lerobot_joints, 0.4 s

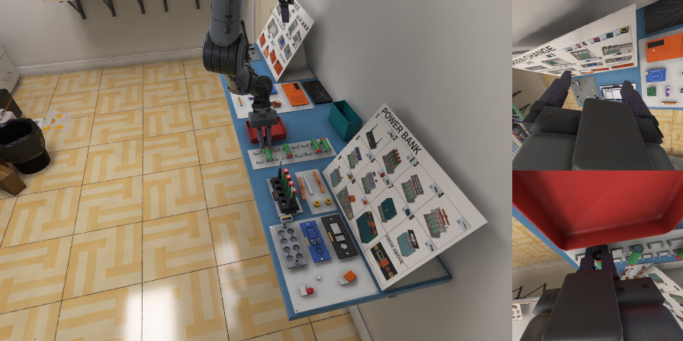R joints -11 12 -67 67 51 -70 -69, 119 -173 845, 1 -45 -89, 100 2 0, 17. L joints -24 29 -12 125 5 -90 -7, 325 329 1114, 20 30 -93, -41 -84 -35, 94. Torso joints 757. Base. Camera -84 -1002 1622, 14 67 -73, 98 -20 0
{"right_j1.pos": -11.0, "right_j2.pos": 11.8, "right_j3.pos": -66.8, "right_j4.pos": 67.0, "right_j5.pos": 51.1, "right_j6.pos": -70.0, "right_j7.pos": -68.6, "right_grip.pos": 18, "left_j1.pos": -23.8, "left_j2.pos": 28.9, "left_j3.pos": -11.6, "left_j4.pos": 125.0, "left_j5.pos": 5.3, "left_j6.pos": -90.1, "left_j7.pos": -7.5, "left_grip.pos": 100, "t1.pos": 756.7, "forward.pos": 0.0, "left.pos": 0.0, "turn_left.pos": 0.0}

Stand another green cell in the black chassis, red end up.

{"right_j1.pos": -15.9, "right_j2.pos": 22.1, "right_j3.pos": -67.5, "right_j4.pos": 86.9, "right_j5.pos": 55.9, "right_j6.pos": -69.2, "right_j7.pos": -69.6, "right_grip.pos": 0, "left_j1.pos": -23.8, "left_j2.pos": 29.0, "left_j3.pos": -11.7, "left_j4.pos": 125.0, "left_j5.pos": 5.3, "left_j6.pos": -90.0, "left_j7.pos": -7.4, "left_grip.pos": 100, "t1.pos": 756.9, "forward.pos": 0.0, "left.pos": 0.0, "turn_left.pos": 0.0}
